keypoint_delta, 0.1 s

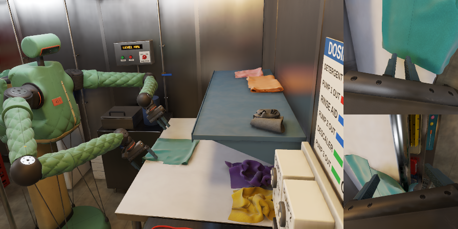R -189 764 1344, 61 79 -5, -79 61 6, 110. L -81 641 1551, 58 79 -22, -74 62 28, 20. Base. Camera 1646, -3 34 94, 100 8 0

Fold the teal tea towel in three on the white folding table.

R500501500 L500500500500500500500500500 B500500500
